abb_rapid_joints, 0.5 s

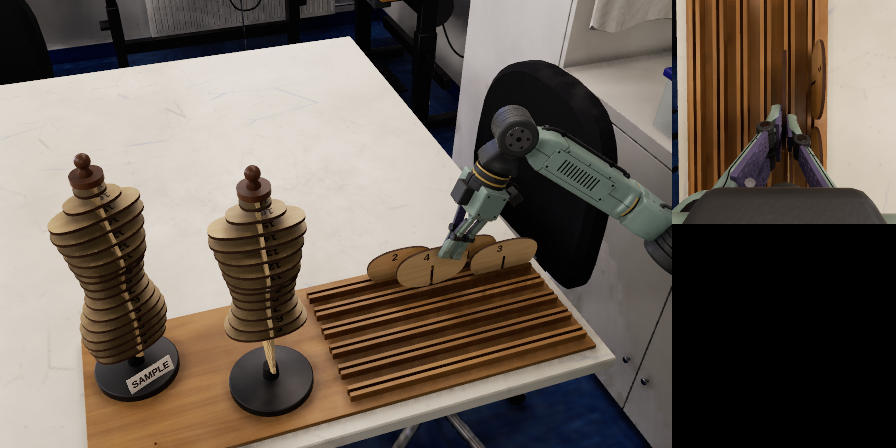R joints -17 91 -59 82 95 -101 -21, 509 523 117, -20 32 -93, 85 52 0, 4. Torso joints 621. Base. Camera -487 493 950, 76 18 -62, 23 -97 0
MoveAbsJ [-16.8,90.5,-58.6,81.5,94.8,-100.7,-20.9], vmax, fine, tool0;
g_MoveTo 4.1;
Set_torso [620.9];
Set_base [0.0,0.0,0.0];

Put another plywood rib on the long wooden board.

MoveAbsJ [-17.1,89.3,-59.7,79.5,92.8,-99.6,-23.4], vmax, fine, tool0;
g_MoveTo 0.0;
